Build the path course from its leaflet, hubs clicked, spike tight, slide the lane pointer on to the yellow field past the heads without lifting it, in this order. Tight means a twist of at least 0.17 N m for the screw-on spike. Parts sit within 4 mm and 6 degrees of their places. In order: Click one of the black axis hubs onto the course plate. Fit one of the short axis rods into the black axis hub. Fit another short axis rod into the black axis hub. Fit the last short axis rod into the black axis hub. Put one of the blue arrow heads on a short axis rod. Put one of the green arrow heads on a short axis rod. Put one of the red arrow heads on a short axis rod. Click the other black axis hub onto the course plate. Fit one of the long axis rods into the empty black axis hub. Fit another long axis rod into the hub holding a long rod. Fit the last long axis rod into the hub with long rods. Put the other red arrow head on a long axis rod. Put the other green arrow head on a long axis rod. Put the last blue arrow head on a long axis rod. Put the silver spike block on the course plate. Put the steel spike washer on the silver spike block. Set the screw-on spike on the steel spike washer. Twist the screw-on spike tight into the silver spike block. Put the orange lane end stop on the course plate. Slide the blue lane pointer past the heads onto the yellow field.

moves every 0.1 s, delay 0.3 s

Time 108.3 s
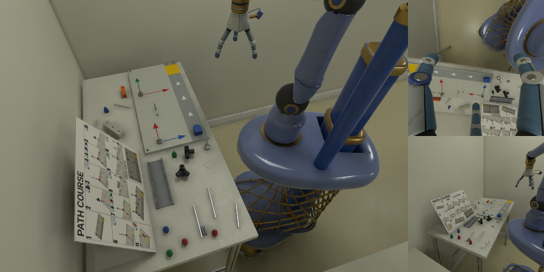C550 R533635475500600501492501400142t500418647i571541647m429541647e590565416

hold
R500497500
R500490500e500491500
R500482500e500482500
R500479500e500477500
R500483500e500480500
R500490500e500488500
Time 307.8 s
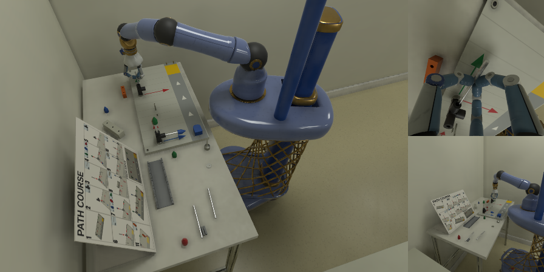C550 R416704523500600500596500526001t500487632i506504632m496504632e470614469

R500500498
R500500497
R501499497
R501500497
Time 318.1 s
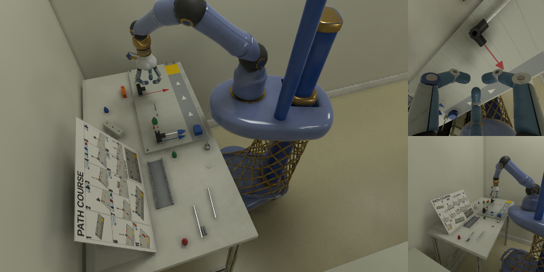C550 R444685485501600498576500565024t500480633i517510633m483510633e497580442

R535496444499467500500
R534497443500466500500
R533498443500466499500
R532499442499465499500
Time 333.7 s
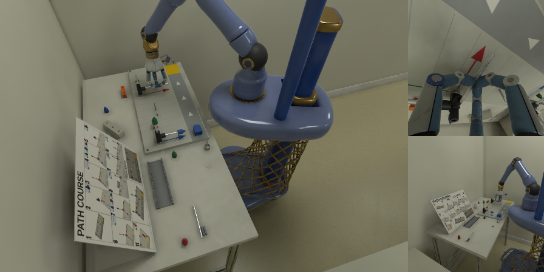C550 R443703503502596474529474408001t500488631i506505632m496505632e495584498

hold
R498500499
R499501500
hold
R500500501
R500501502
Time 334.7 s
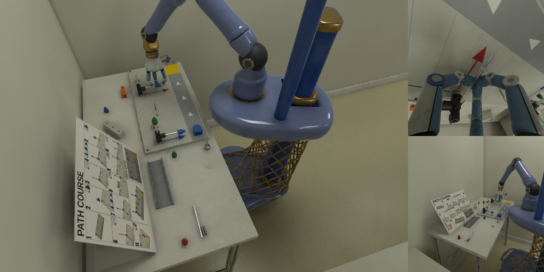C550 R443703504502596474529474408001t500488631i506505632m496505632e494585498

hold
R498499499
R500501499
hold
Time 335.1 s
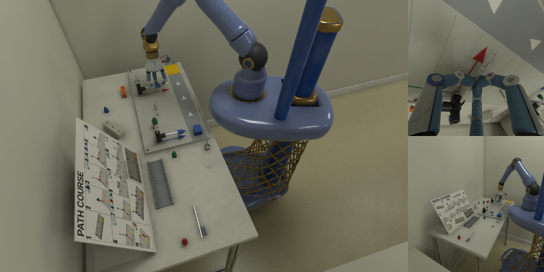C550 R443703504502596474529474408001t500488631i506505632m496505632e494585498

hold
R501501499
hold
R499500499
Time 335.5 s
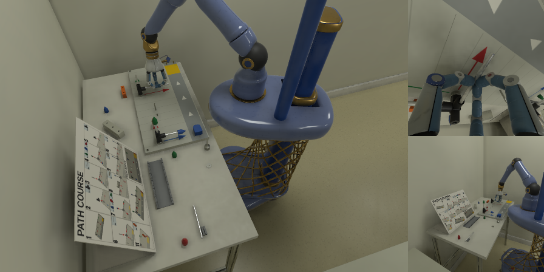C550 R443704503502596474529474408001t500488631i506505632m495505632e494585498

R498499499
R497499499
hold
hold
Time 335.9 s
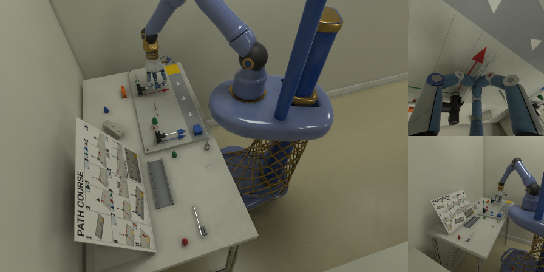C550 R443704503502596474529474408001t500488631i506505632m496505632e494585498

R499499499
R500499498
R500500498
R501500498
R501499498
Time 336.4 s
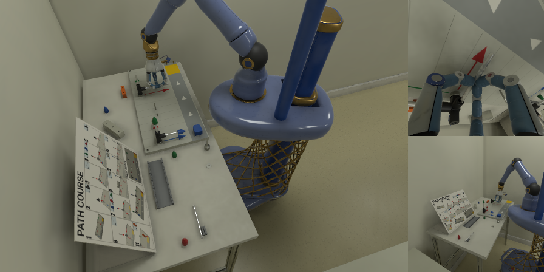C550 R443704503502596474529474408001t500488631i506505632m496505632e494585498

R499498499
hold
R498500500
R498500500
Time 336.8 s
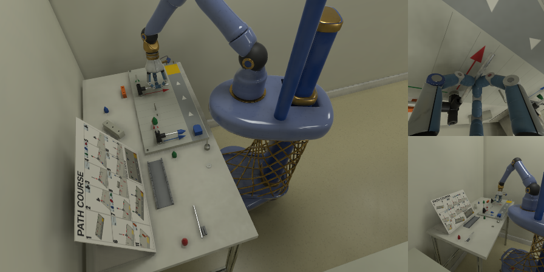C550 R444704502502596474529474408001t500488631i506505632m496505632e494584498

hold
hold
R500499499
hold
hold
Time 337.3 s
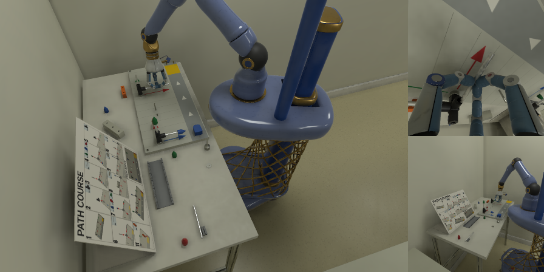C550 R444704503503596474529474408001t500488631i506505632m496505632e494585498

R501498500
R500497500
R499499500
R498500500
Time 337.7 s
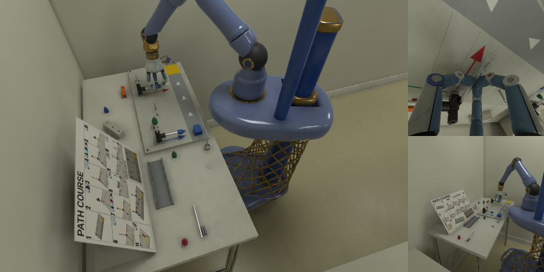C550 R444703502502596474529474408001t500488631i506505632m496505632e495584498

hold
R498500499
hold
R498500500
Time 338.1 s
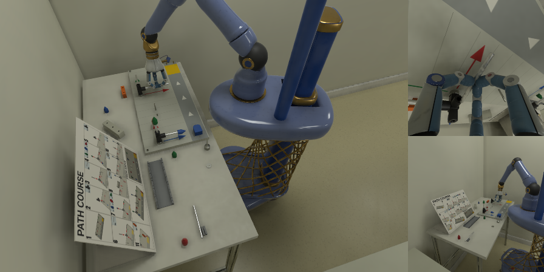C550 R444703502502596474529474408001t500488631i506505632m496505632e495584498

R499499501
R499498500
R500498501
hold
R500500501
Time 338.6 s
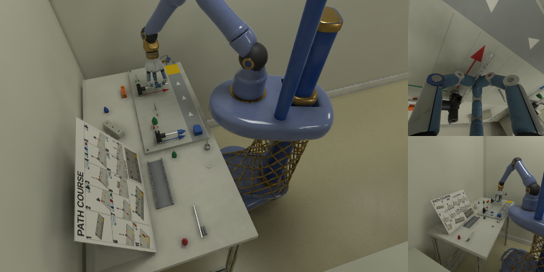C550 R444703503502596474529474408001t500488631i506505632m496505632e495584498

R500500502
R500500503
R500500502
R499500500
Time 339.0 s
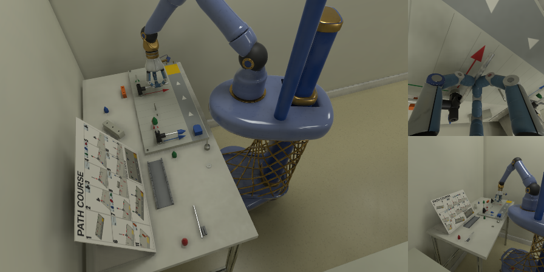C550 R444703503502596474529474408001t500488631i506505632m496505632e495584498

R498500499
R497499499
R497499499
R498500498
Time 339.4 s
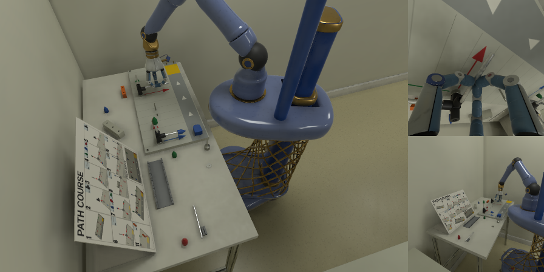C550 R443703503502596474529474408001t500488631i506505632m496505632e495584498

hold
R499499499
R499499500
R499500501
